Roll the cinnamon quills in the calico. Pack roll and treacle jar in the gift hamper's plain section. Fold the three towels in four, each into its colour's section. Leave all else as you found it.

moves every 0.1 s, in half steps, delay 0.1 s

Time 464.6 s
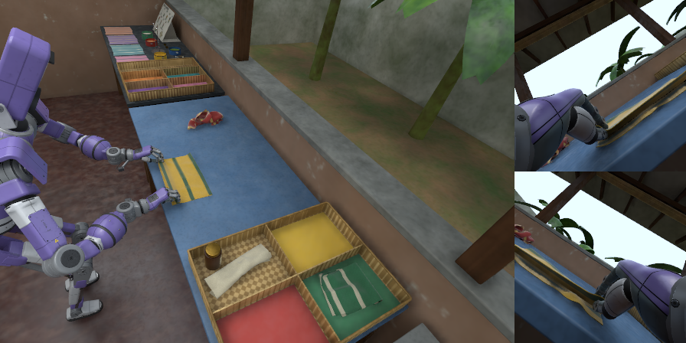C542 R430751475562564545552424538001t516540623i521555625m504556625r487553621e363725374 L398751540574564521438577482000t515460625i522448626m503449626r487450621e277727550

R502494501t500495501i500504500m500503500r500504500 Lt501504500i498496500m500496500r500496500
R498496499t500495500i500505500m500504500r500505500 L498496499t501509500i499492500m500492500r500492500
R493496496m500502500 L492496498t500504500i500497500m500497500r500496501
R485496494t500497500m500503500r500503500 L484498495t500506500i501494500m500494500r500493501
R482496492i500502500r500503500 L481498493t500503500i501497500m500497500r500496500
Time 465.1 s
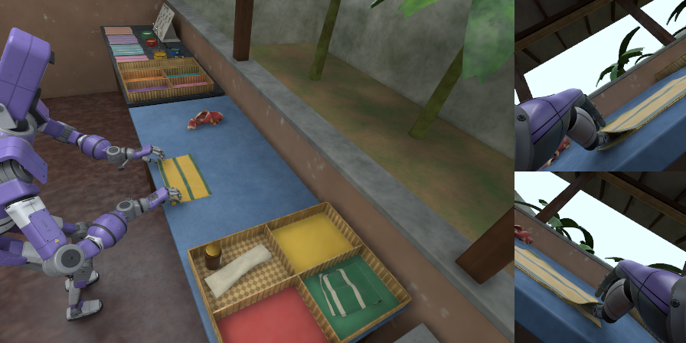C542 R429750475562564545552424538017t515531624i521563625m504563625r487563621e363724373 L398750540574564521438577482013t515467624i521439625m504439625r487440622e277727551

R479498488t500498500i500502500m500502500 L480496491t500504500i500496500m500496500r500495500
R479498488t500497500i500502500m500502500r500503500 L478498490i500497500m500497500
R479498488t500498500i500502500 L478498490t500503500r500497500
R481498489t500498500i500502500m500502500r500502500e496492486 L479498492t500503500i500497500m500497500r500497500
R486500492e499492490 L484498495r500498500
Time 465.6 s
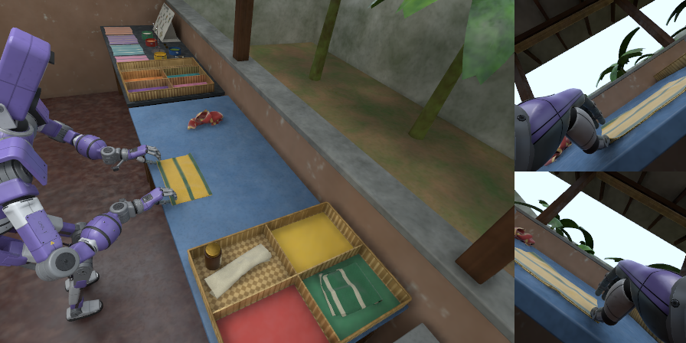C542 R424749472562564545552424538023t515528624i521566625m504566625r487567621e361723369 L392749537574564521438577482022t515472624i521434625m504434625r487434622e272726551

R491500495 L490500497
hold
R498500499 L498500499
hold
hold
R498496499t500498500i500502500m500502500r500501500 L498496499499502502500t500502500i500499500m500499500r500499500
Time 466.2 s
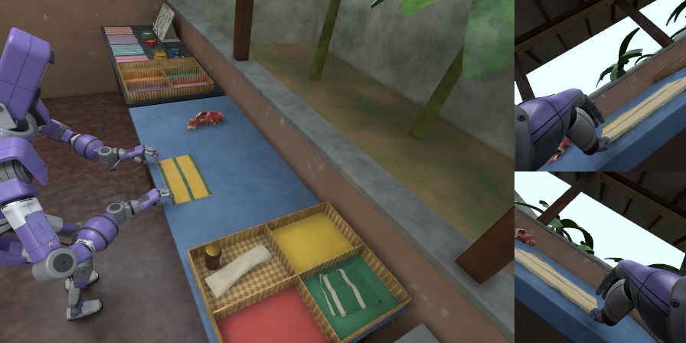C542 R422749471562564545552424538025t515527624i521567625m504567625r487568621e361722368 L390749536574564521438577482026t515473624i521432625m504432625r487432622e271726551

R498492496498496503500t500497500i500503500m500503500r500503500 L495492497499506506500t500503500i500497500m500497500r500497500
R494486494494494506500 L490484497497514512500
R489480491493492508500t500497500i500502500m500503500r500503500 L487478495497520517500t500503500i500497500m500497500r500497500
R486476487492488509500i500502500 L485472494498524520500
R485472486491486511500t500497500i500503500m500503500r500502500 L484470491498526524500t500503500i500498500m500498500r500497500
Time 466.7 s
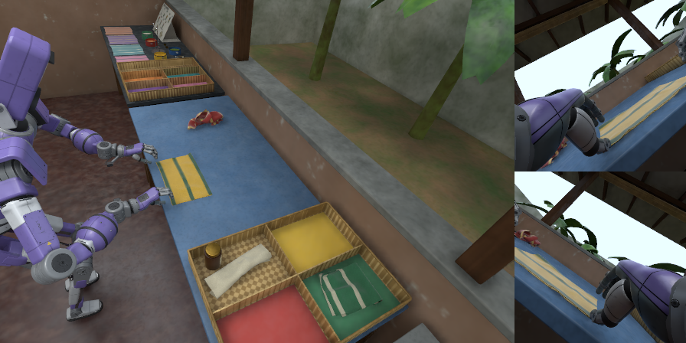C542 R420747470558568545553427542031t515524624i521570625m504570625r487571621e363718365 L388746535570570514431571487032t515476624i521429625m504430625r487429622e270719557

R485472486491486511500r500502500 L486470492498528524500r500498500
R485472486492486509500t501497500i500503500m500502500r500503500 L489472496498530524500t500503500i500497500m500497500r500497500
R486472487492486509500m500502500 L490472497499530522500
R488474488490486508500 L495474497500530521500t500503500i500497500m500497500r500497500
R491476488490484508500 L500478496502530520500
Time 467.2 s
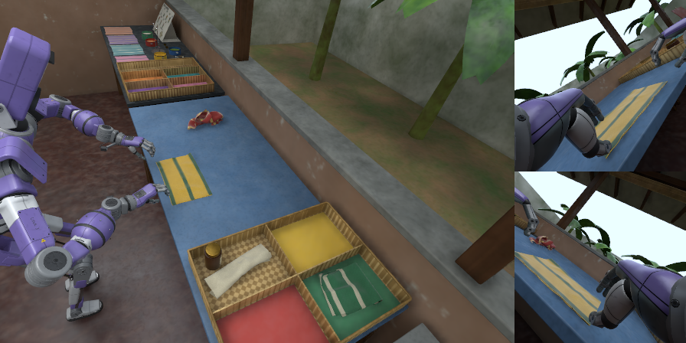C542 R416739466545576546553435555038t515520624i521574625m504574625r487574621e367704358 L384739533555584497417555506039t515480624i521426625m504426625r487425622e272699570

R493476489491484507500 L503480499504532516500t500503500i500498500m500498500r500498500
R493476489491486507500 L503482499505532515500
R493478489493486505500 L504484498505530515500i500498500m500498500r500498500
R494480490494486506500 L506484494506530513500t500502500e543428509
R496484491495488504500 L504486498507526511500e539432504
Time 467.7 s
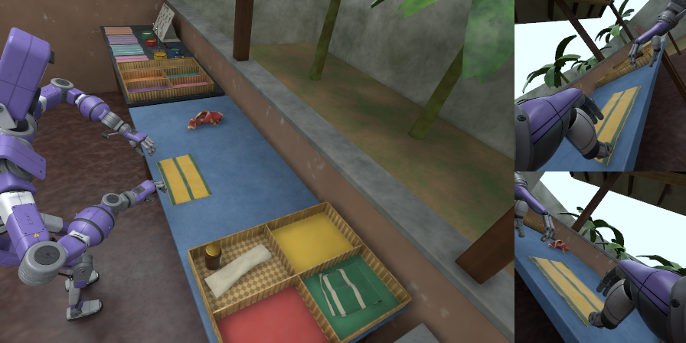C542 R413733463533583545548444567039t515520624i521574625m504574625r487575621e370689353 L384734532538592487415540535045t515483624i521423625m504423625r487422622e282676576

R495486493495490504500 L503490499506522510500t500502500i500498500m500498500r500498500
R493486491494488503500 L504488500507524511500
R494480490493486505500 L505488496508530514500t500502500i500498500m500498500r500498500
R495480488493484505500 L504488493508534514500
R497480489493484505500 L505486491509536512500i500499500m500499500r500499500
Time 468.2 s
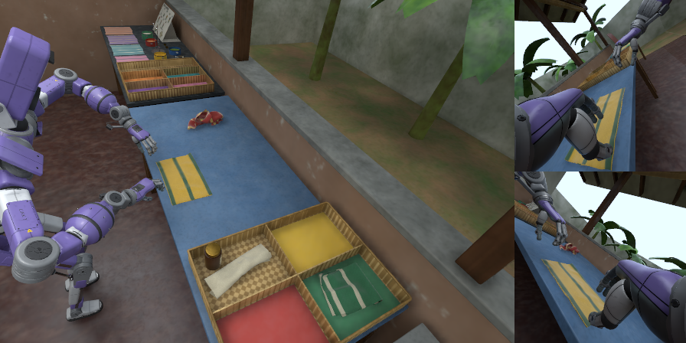C542 R411729461525586544542450576039t515520624i521574625m504574625r487575621e370681351 L385731531525596486423528557050t514486624i521421625m504421625r487420622e289670576

R497482489493484505500 L507486492511534513500t501502500i500498500m500498500r500498500e541494494
R494480490493484505500 L506486494511534513500e546488492
R496482491494486503500 L506488494509532512500t500503500i500497500m500497500r500497500e543490490
R495484493495488501500 L503490495507528511500t500502500i500499500m500499500r500499500e538492490
R496486495496490502500 L503492495507520509500t500503500i500497500m500497500r500497500
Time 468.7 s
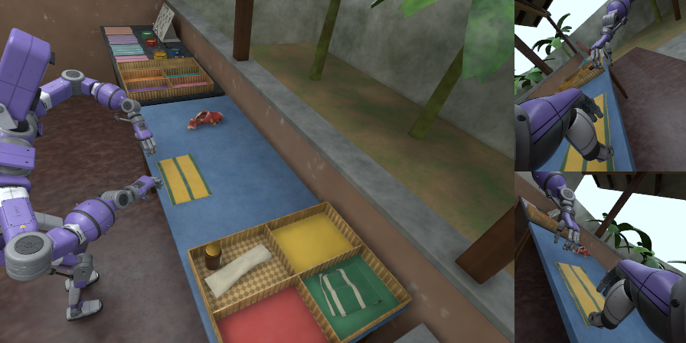C542 R410724458517590541533456583039t515520624i521574625m504574625r487575621e370676350 L385728530511599488440516579054t515488624i521419625m504418625r487418622e298669574

R496494495 L502498497504512505500
R498494499499496502500 L501496498503506502500
hold
hold
hold
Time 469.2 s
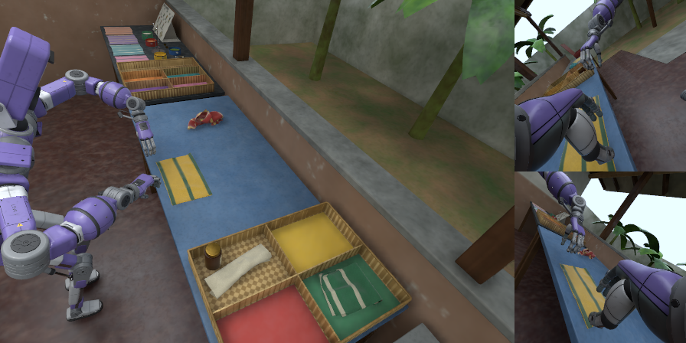C542 R409722457514591540529458586039t515520624i521574625m504575625r487575621e370674349 L386727529506599491449510585060t515490624i521416625m504416625r487415622e303668573

hold
B503497500
B509491500
B517484500
B525478500
B530472500
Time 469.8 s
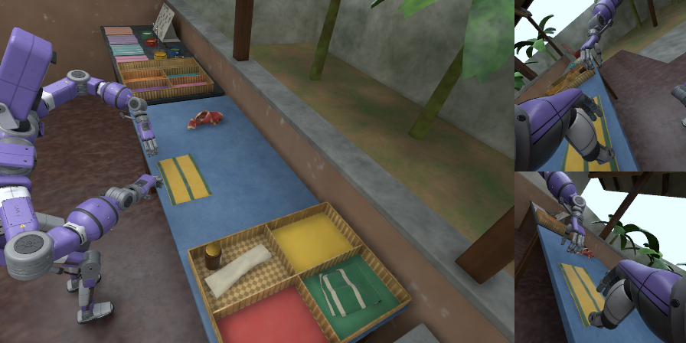C542 R413722456514591540529458586039t515520624i521574625m504575625r487575621e374674348 L390727528506599491449510585060t515490624i521416625m504416625r487415622e308668571

R503502499 B534468500
B536466499
B536466499
B534468500
B532470500
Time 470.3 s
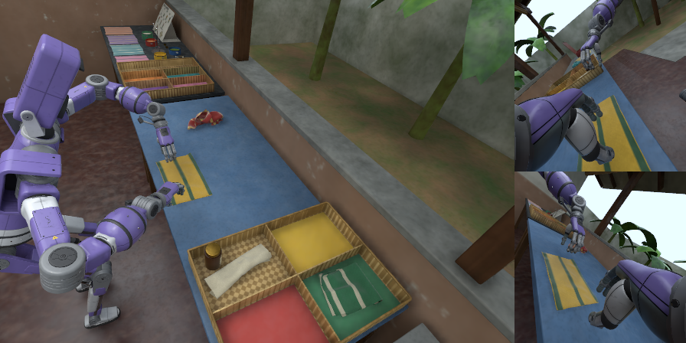C542 R437722448513591540529458586039t515520624i521574625m504575625r487575621e397674341 L414727520505599491449510585060t515490624i521416625m504416625r487415622e331668564

B527475500
B521480500
B514487500
B507494500
hold
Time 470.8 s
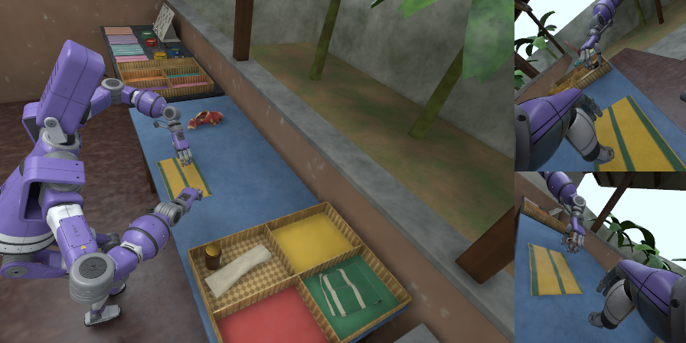C542 R455722443513591540529458586039t515520624i521574625m504575625r487575621e415674336 L431727515505599491449510585060t515490624i521416625m504416625r487415622e349668559

hold
hold
hold
hold
hold
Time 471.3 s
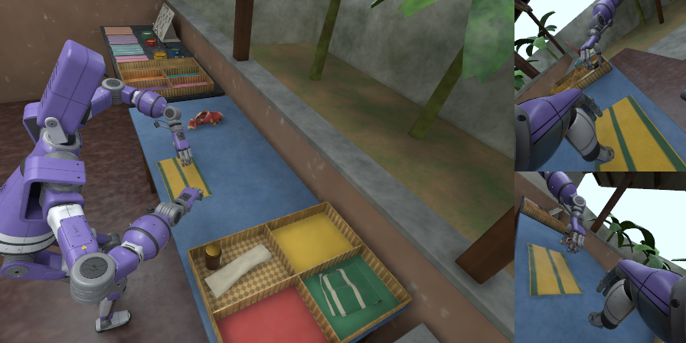C542 R455722443513591540529458586039t515520624i521574625m504575625r487575621e415674336 L431727515506599491449510585060t515490624i521416625m504416625r487415622e349668559

hold
L500510500502502501500t500502500i500498500m500498500r500498500
L499524502503504502500
L496538502505506503500t500504500i500497500m500497500r500497500
L496550502507506504500t500502500i500499500m500499500r500499500
L496558502507508504500t500504500i500496500m500496500r500496500
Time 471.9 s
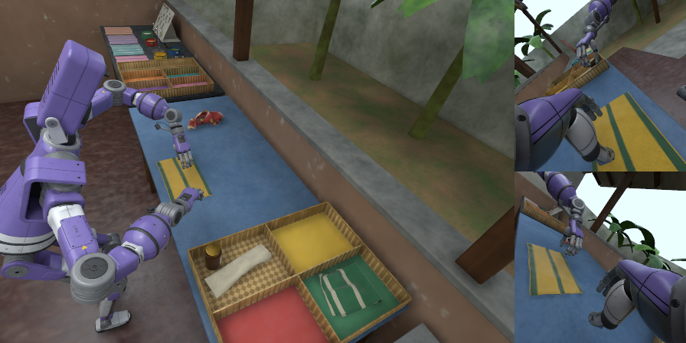C542 R455722443513591540529458586039t515520624i521574625m504575625r487575621e415674335 L431732516504600494451508587064t515492624i521414625m504414625r487413622e351670559

L496562502507508504500t500501500i500498500m500499500r500499500e518518492
L496554502507506504500t500504500i500496500m500496500r500496500
L499546502505504503500
L499536502
L500528500
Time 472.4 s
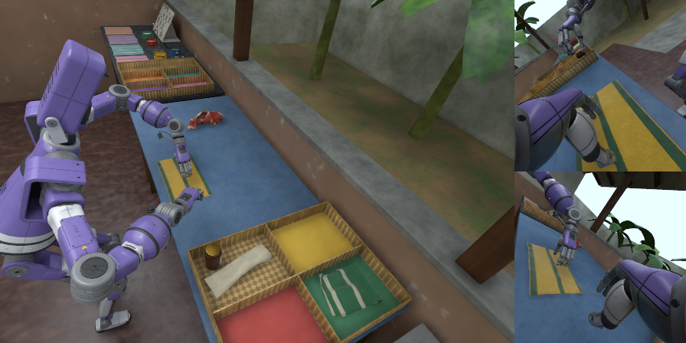C542 R455722443513591540529458586039t515520624i521574625m504575625r487575621e415674336 L430746516500600499456501590072t515497624i521409625m504410625r487409622e355675557

L500524500501500498500
L500522500
L500520500
L500516500
L500512500
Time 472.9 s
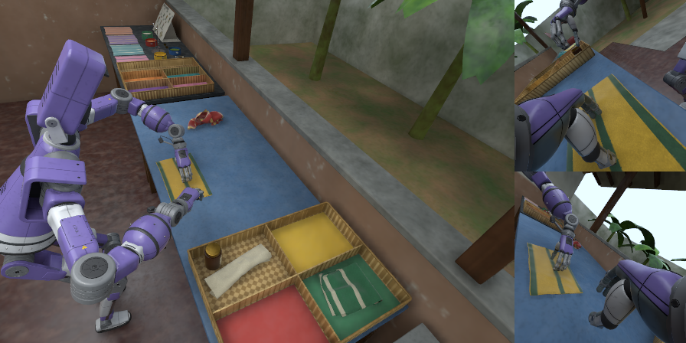C542 R455722443513591540529458586039t515520624i521574625m504575625r487575621e415674336 L430753516500600500456500590074t515498624i521409625m504409625r487408622e356679556

L500508500
hold
Lt500500501m500499501
Lt500497501i499502501m500502501r500502500
hold
Lt500495500i500503500m500501500r500504500
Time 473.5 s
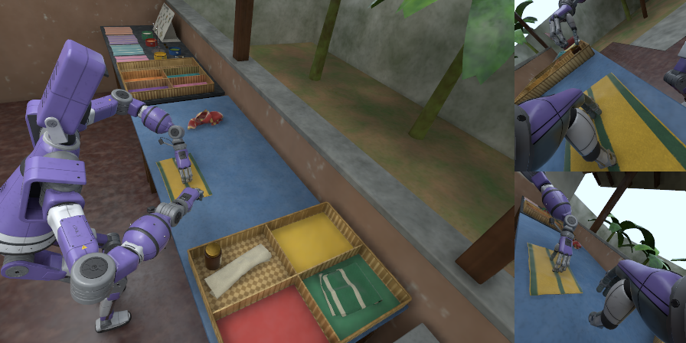C542 R455722443513591540529458586039t515520624i521574625m504575625r487575621e415674336 L430754516501600499456501590073t515498625i521410626m504409625r487409622e356679556

Lt500490500i500505500m500502500r500506500
Lt501485500i500508500m500504500
Lt501484500i500508500m500505500
Lt500490500i500506500r500503500
Li500504500m500504500r500505500
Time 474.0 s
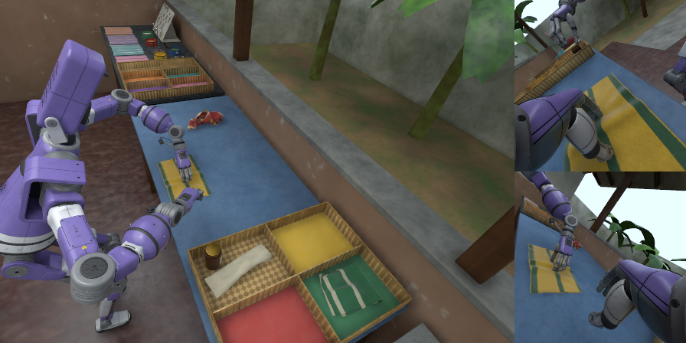C542 R455722443513591540529458586039t515520624i521574625m504575625r487575621e415674336 L430754517501600500456500590054t515485625i521417626m504414625r487416622e356679556

Li500503500m500504500r500506500
Lt500500499i500501500m500502500r500502500
Lt500505500i500498500m500499500r500496500
Lt500508500i500495500m500496500r500493500
Lt500508500r500494500
